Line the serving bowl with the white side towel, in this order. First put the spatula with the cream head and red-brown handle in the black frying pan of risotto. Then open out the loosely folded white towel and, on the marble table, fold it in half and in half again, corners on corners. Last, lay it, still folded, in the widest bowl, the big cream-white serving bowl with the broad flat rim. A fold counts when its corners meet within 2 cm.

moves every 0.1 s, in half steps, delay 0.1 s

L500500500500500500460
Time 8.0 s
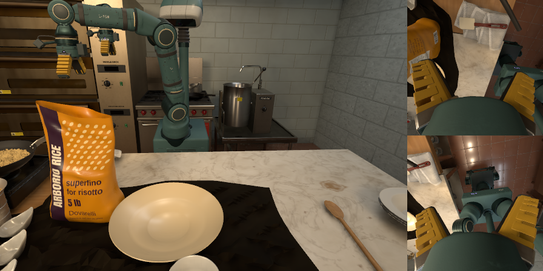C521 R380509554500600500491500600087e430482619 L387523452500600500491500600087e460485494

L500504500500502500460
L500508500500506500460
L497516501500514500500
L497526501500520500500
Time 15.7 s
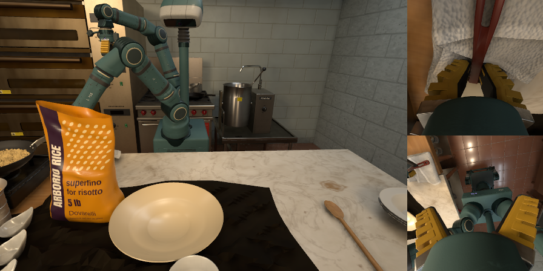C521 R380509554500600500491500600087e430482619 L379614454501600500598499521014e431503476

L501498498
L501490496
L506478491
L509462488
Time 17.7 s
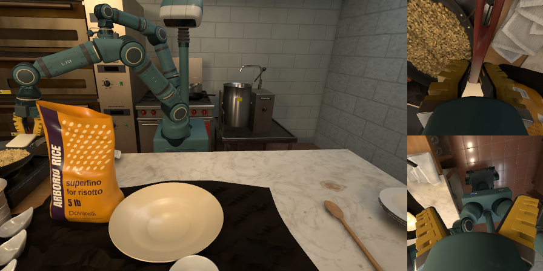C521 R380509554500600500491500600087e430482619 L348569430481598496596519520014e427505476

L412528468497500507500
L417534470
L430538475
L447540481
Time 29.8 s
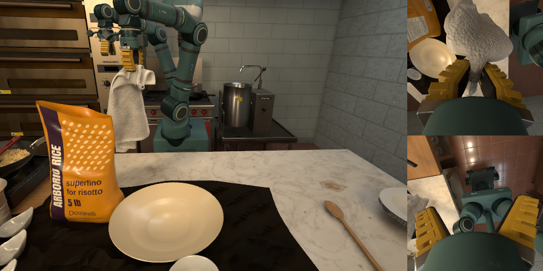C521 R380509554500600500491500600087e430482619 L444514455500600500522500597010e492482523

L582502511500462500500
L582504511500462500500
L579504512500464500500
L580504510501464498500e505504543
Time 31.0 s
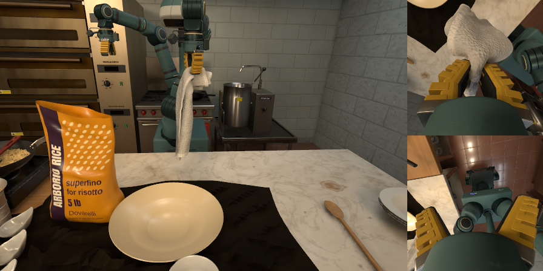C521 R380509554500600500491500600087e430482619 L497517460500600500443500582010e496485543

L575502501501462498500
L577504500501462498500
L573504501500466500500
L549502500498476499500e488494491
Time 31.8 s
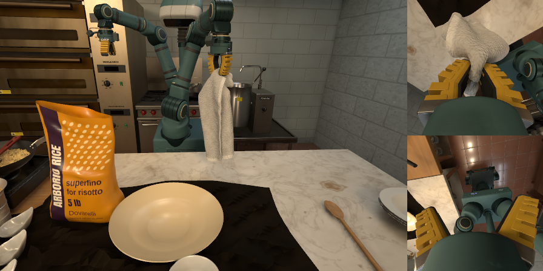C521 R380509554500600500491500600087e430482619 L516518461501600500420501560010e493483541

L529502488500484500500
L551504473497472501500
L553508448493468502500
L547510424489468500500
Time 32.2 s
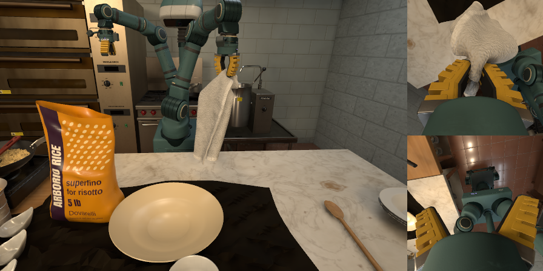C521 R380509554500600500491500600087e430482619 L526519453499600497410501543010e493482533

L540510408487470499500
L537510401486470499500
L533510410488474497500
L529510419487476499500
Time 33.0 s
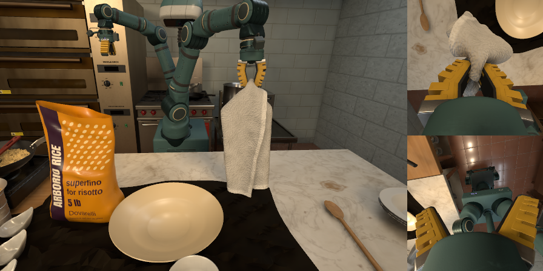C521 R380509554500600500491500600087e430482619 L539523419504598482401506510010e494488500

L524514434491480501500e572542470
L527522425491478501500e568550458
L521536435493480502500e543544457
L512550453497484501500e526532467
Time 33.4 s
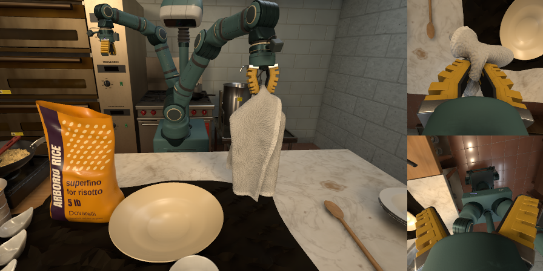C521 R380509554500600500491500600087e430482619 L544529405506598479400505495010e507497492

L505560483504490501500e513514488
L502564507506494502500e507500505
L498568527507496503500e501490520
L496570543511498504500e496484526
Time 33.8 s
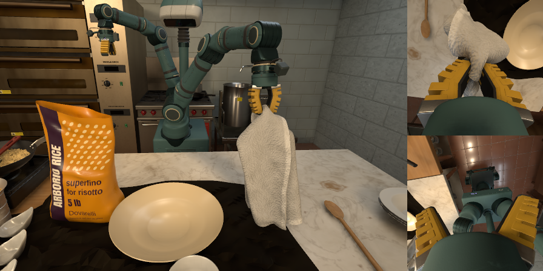C521 R380509554500600500491500600087e430482619 L545542406505598483400504491010e509498492

L495570552511498504500
L496570554512498503500
L496570554514500503500
L494570554513500505500
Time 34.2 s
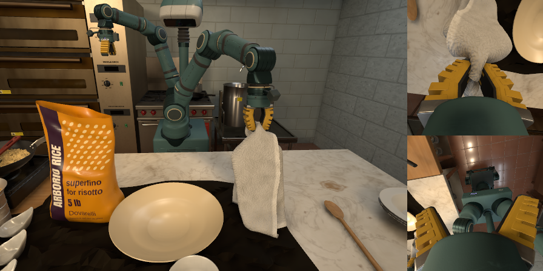C521 R380509554500600500491500600087e430482619 L543559419502600493400502491010e508495497

L495570556511498504500
L496568559510498502500
L495558562506500500500
L495554567504500501500
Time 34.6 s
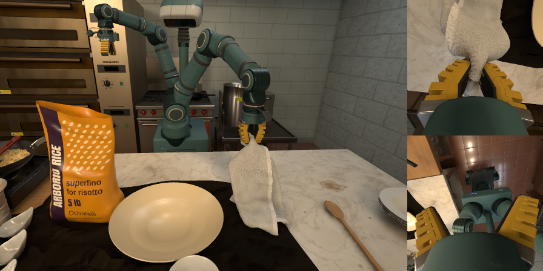C521 R380509554500600500491500600087e430482619 L542574432501600499400501491010e507493502

L494550571
L494550575
L494550575
L494548571
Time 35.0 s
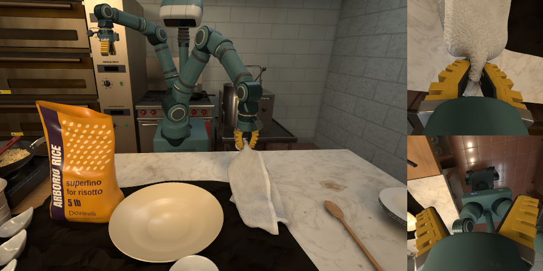C521 R380509554500600500491500600087e430482619 L541585449500600500400500491010e506490509

L495550573
L494550575
L495548573
L495550573
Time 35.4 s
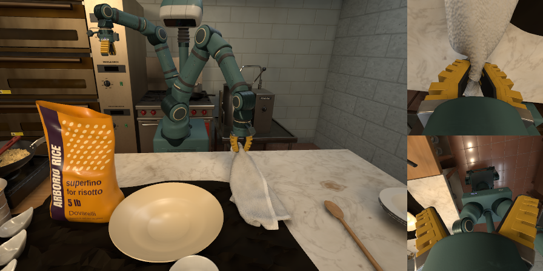C521 R380509554500600500491500600087e430482619 L539597465500600500400500491010e506489515

L494550575
L495548573
L494546571
L495546569
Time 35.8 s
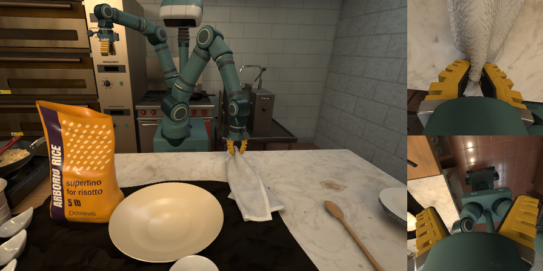C521 R380509554500600500491500600087e430482619 L538606479500600500400500491010e508489520

L497536552
L498522533500500500540
L498510516503500499540
L498504506503500499540
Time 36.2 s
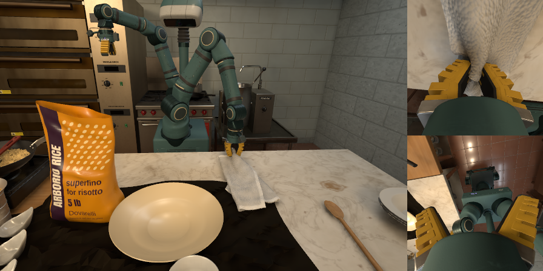C521 R380509554500600500491500600087e430482619 L537612487500600500400500492017e510490521

L499500502500500500540
L500500500500498500525
hold
L501500498500500500500
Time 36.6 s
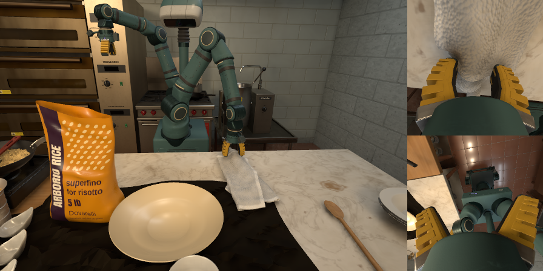C521 R380509554500600500491500600087e430482619 L537612487501600500400501491052e510490521

hold
hold
L499498502
L500490500
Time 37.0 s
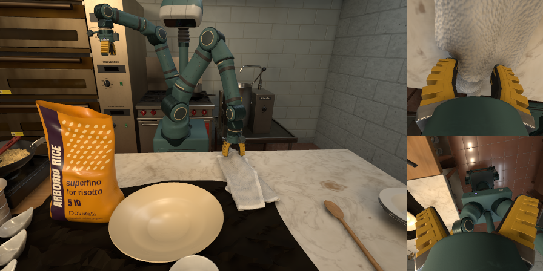C521 R380509554500600500491500600087e430482619 L537611487500600500400500491052e510490521

L500478500
L501456496
L503438488
L504440467
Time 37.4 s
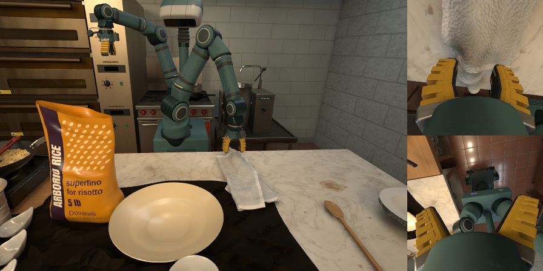C521 R380509554500600500491500600087e430482619 L538601486501600500400501491052e504487525

L510448442500498500500e481492484
L516464416500496500500e499504459
L518476400501496503500e517514446
L518482393499496502500
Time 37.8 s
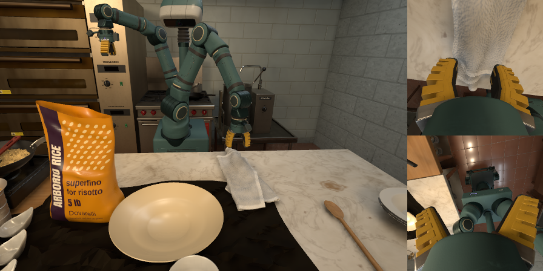C521 R380509554500600500491500600087e430482619 L541593467500600500401500488052e503487518

L518484393500496500500
L518486393500494500500
L518488393498494499489
L518492393498496499500
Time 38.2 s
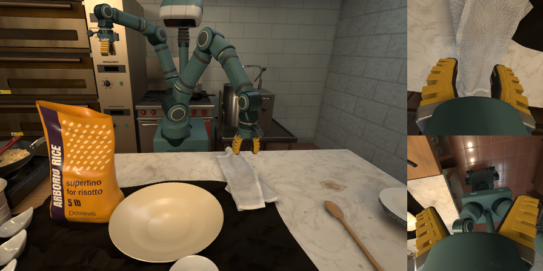C521 R380509554500600500491500600087e430482619 L545591446500600500401500485052e510494506

L517496395500496500500
L517500395500496500500
L517500395498496499500
L519500398499496497500
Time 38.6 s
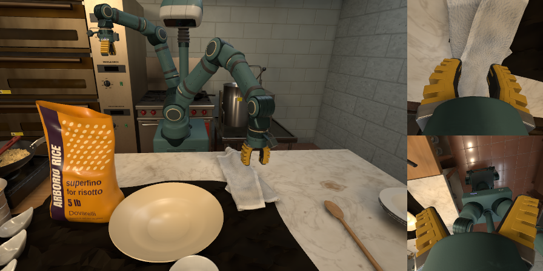C521 R380509554500600500491500600087e430482619 L549590422499600500402499482042e519506492

L517502408499496497500
L512502430
L509500456
L504500480
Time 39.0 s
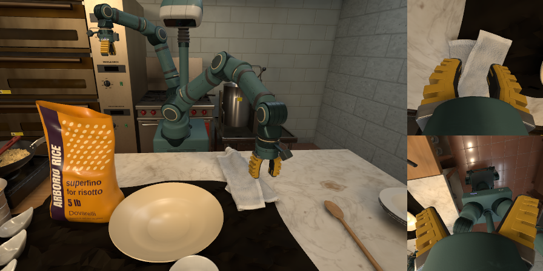C521 R380509554500600500491500600087e430482619 L552590406500600500402500480042e523517482

L502500494
L502500501500498500500
hold
L500500500
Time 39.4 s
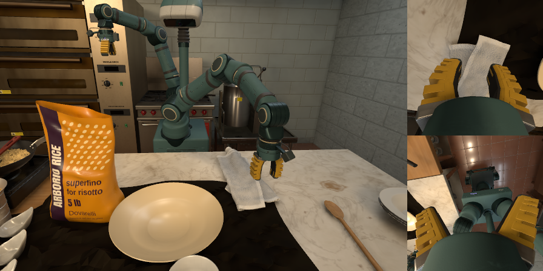C521 R380509554500600500491500600087e430482619 L552590406500600500402500479042e523517481

hold
hold
hold
L498516495500502500500
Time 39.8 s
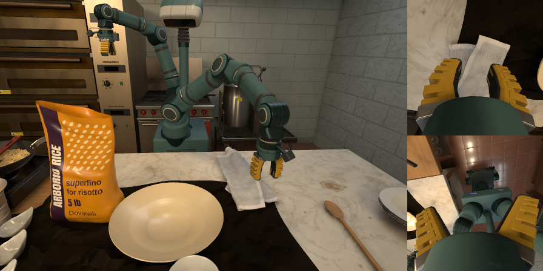C521 R380509554500600500491500600087e430482619 L552591406500600500402500479042e523517481

L496536488
L493558480500504500500
L490570477498504499500
L491570479498504499500
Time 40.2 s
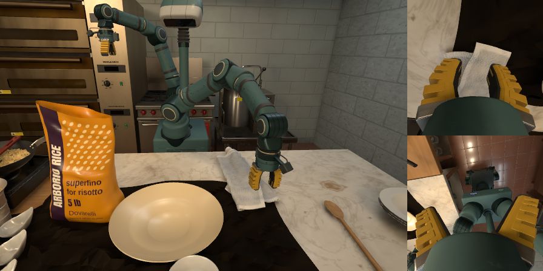C521 R380509554500600500491500600087e430482619 L551602402500600500402500481042e525524477

L492564482
L496550488
L500538496
L500524500
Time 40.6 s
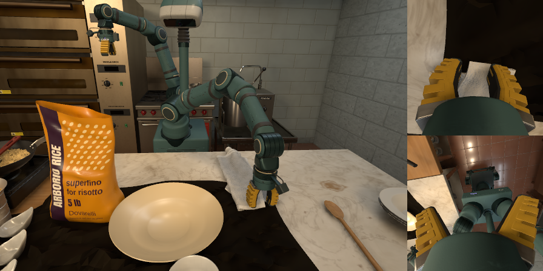C521 R380509554500600500491500600087e430482619 L550614399500600500402500483042e527531474

L499516502500502500490
L499510502500500500490
L499504502500500500490
hold
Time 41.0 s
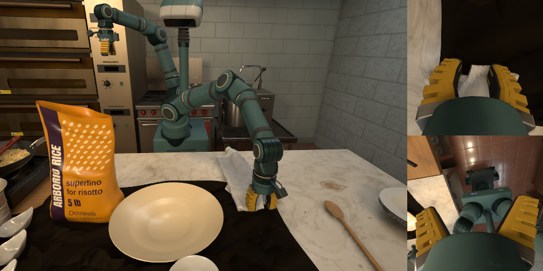C521 R380509554500600500491500600087e430482619 L550616400500600500401500483038e528532473

L501502503
L500504504500500500490
L500504504500500500490
L499502502500500500490
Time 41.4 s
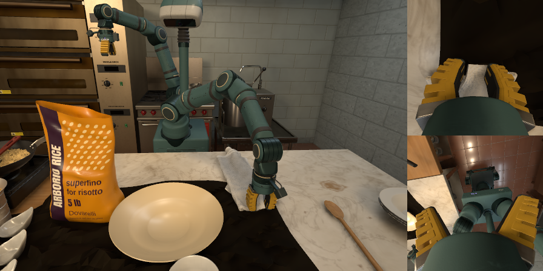C521 R380509554500600500491500600087e430482619 L550616400500600500401500483033e528532474

hold
L500502500501500498490
L502502501501500498490
L502502501500500500490
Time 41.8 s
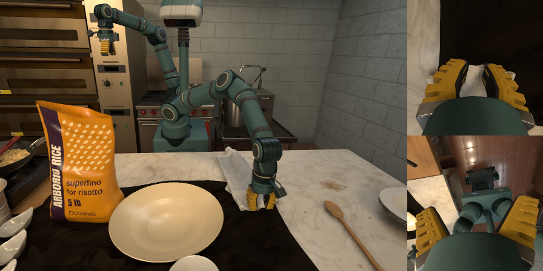C521 R380509554500600500491500600087e430482619 L549616400500600500401500483022e528531474

L502500501500500500490
L504492500500500500491
L506478500500500500491e493486502
L512458503500498500491
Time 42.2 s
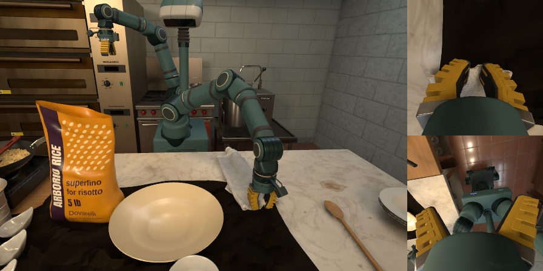C521 R380509554500600500491500600087e430482619 L551612400500600500401500483015e527530474

L516440502
L524430505500496500495
L531428508500494500495
L545424511498492499500
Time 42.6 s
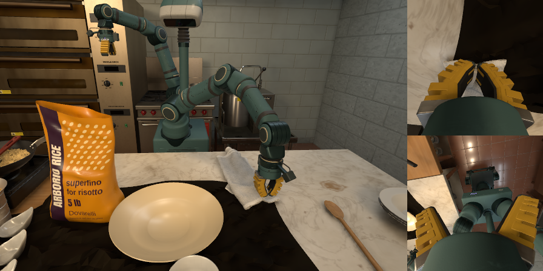C521 R380509554500600500491500600087e430482619 L557597402500600499402500479003e526525477

L554426515498492499500
L560426517498490499500
L566426517499488497500
L570430519497486497500
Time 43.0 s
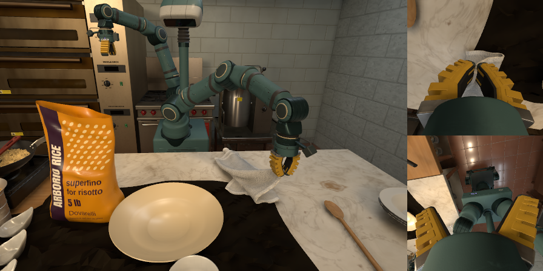C521 R380509554500600500491500600087e430482619 L569582405502600498404501472003e527524480

L572444520495486496500
L582466521490486492500
L587490523488486487500
L591508525485484483500
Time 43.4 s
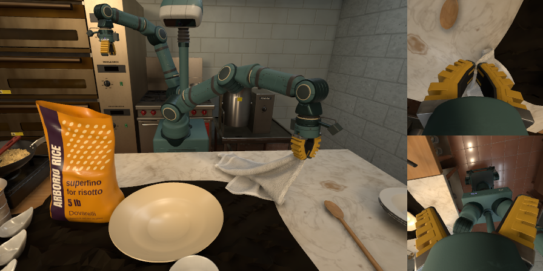C521 R380509554500600500491500600087e430482619 L589574411510599491408505460003e531527481

L593520526482484480500
L595534526482484480500
L587542523483486483500
L580558521484488481500e523522518
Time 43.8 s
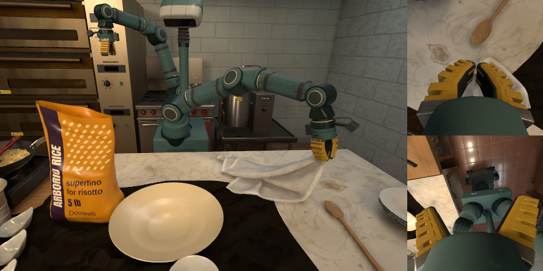C521 R380509554500600500491500600087e430482619 L606580416523596482414511450003e537532486

L571572517486490482500e523530518
L563578516487492484500e529542518
L561582515489492485500
L559580514489494483500
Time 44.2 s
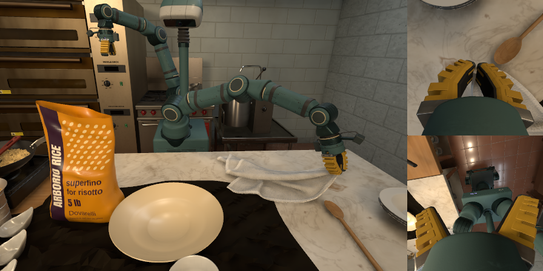C521 R380509554500600500491500600087e430482619 L621597420536590475419516443003e543541490

L551574513489496483500
L541562512492496486500
L529550507494498489500
L520536504495498491500
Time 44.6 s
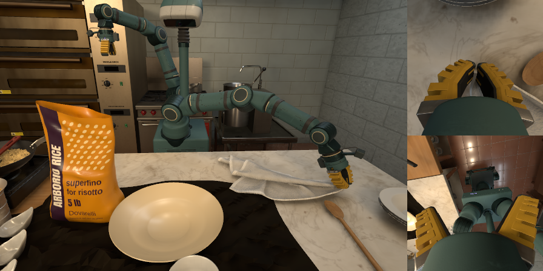C521 R380509554500600500491500600087e430482619 L631612423546584470423521440003e546550491

L510522502498500495538
L504510500499500497500
hold
hold
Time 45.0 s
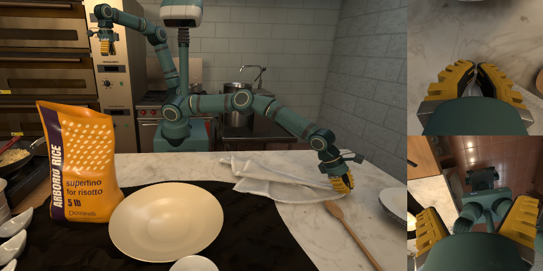C521 R380509554500600500491500600087e430482619 L632614423547583470424522439024e546552491

hold
hold
hold
hold
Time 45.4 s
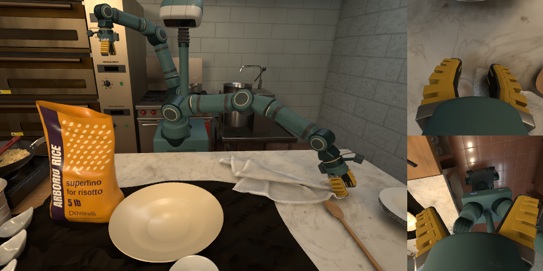C521 R380509554500600500491500600087e430482619 L632614423547583470424522439042e546552491

L504494500
L508484501
L510466502
L509448504501500503500
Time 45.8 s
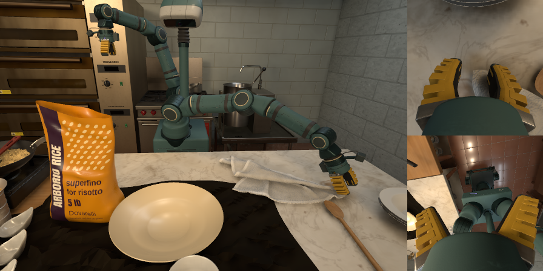C521 R380509554500600500491500600087e430482619 L634610423547583470424522439042e546552490

L495438513504500506500
L474440522506500511500
L452454535512500518500
L436472544516500526500
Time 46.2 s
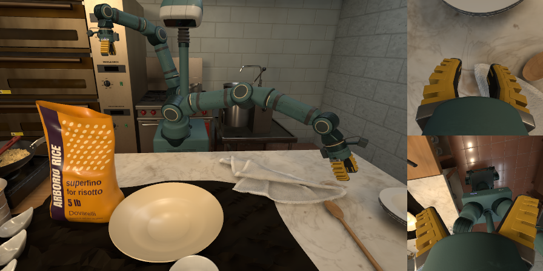C521 R380509554500600500491500600087e430482619 L626597429538589476421518441042e545541495

L429482550517500528500
L426484553519500529500
L421484555520500531500
L421484555520500531500
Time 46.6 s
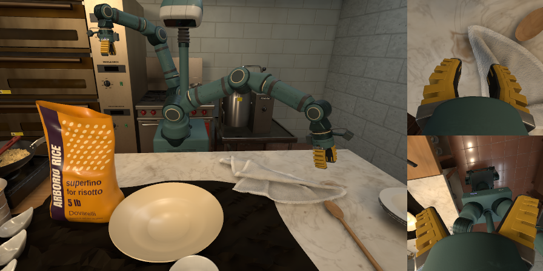C521 R380509554500600500491500600087e430482619 L612594439521597487419510442042e542528502

L421484555519498529500
L423486554516498526500
L420490557514498520500e469442531
L419494559508496514500e461436534
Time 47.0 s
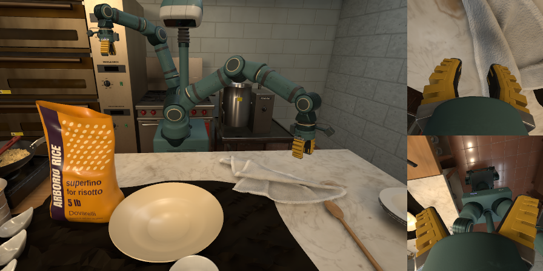C521 R380509554500600500491500600087e430482619 L593590453503600499419502442042e536516509

L418496560503496508500e454434540
L418500562502496505500e446434539
L418500562501494503500
L418500560499494502500
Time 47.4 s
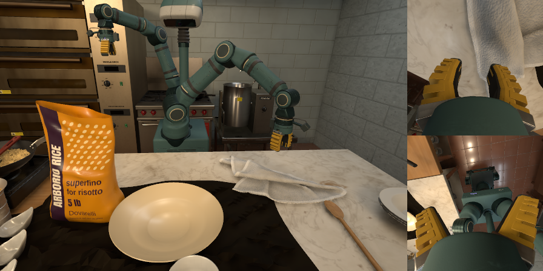C521 R380509554500600500491500600087e430482619 L575590466501600500421500438042e524501517

L424500558499494502500
L431502555
L449502538501498503500
L467500524501498503500
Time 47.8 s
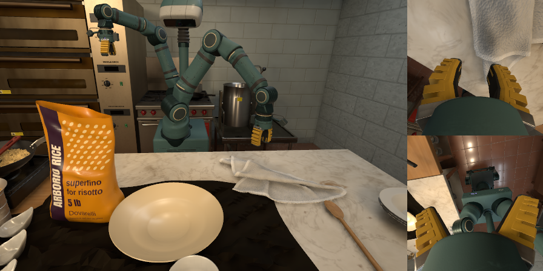C521 R380509554500600500491500600087e430482619 L561590476500600500423500436042e512491522

L485500511500498500500
hold
hold
hold
L501518496500496500492
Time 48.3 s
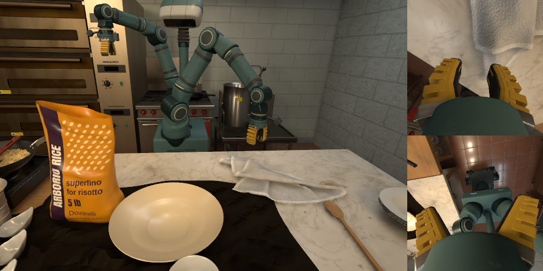C521 R380509554500600500491500600087e430482619 L560590477500600500423500436042e510490522

L500538494500492500500
L503558488502486501500
L505572487502482501500
L503576486500482500500
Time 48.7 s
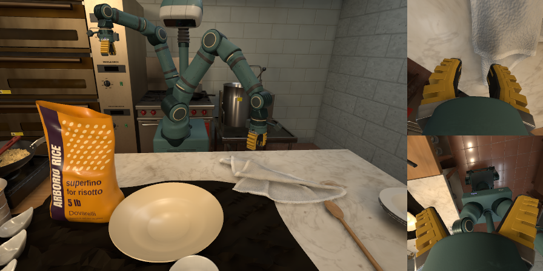C521 R380509554500600500491500600087e430482619 L561600475499600501429500430037e517495518

L503568488498486499500
L502552494500492500500
L501538498500496500500
L501524498
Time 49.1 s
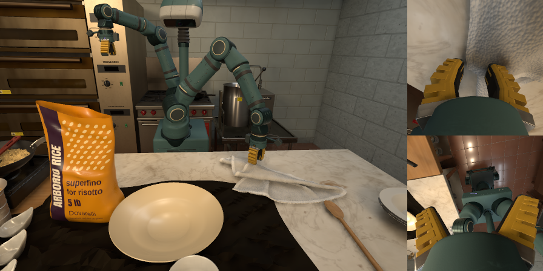C521 R380509554500600500491500600087e430482619 L561613473499600500435499424036e524502514

L500518500501500498487
L498514499
L498512499501500498490
L497512501503500499490
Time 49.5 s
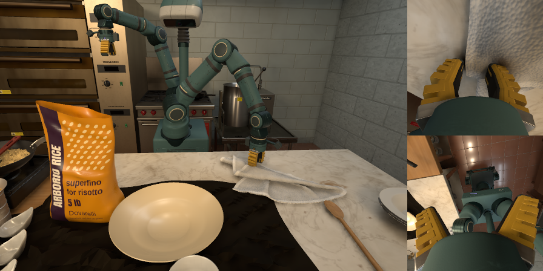C521 R380509554500600500491500600087e430482619 L561615473499600499435499424028e525502514

L498512506503498499490
L498514506503498499490
L498514506504500500490
L496512505504502500490
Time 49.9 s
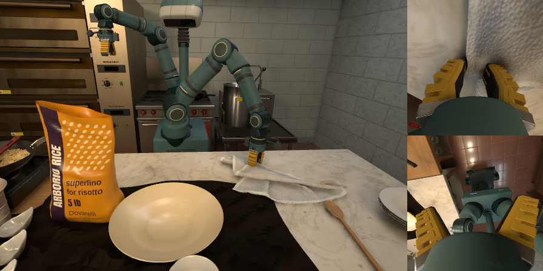C521 R380509554500600500491500600087e430482619 L561615473499600498436498423027e525502514

L499512504504500500492
L499512504504500500492
L500512506503500499492
L500512504503500497493
